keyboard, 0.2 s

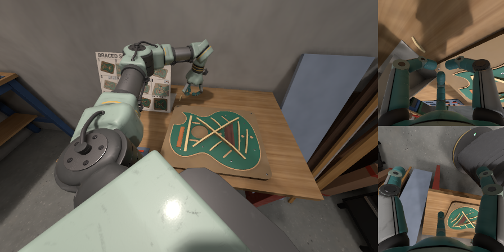R 429 309 -72, 0 100 0, -91 0 42, 142, tips 0 -82 147, 71 41 147, -71 41 147. L 4 446 620, -23 97 5, 94 24 -26, 19, tips 0 18 133, 15 -9 133, -15 -9 132. Base. Head 45 50. Camera 529, 0 77 64, 100 0 0

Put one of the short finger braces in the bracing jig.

L> a29 f10 w32
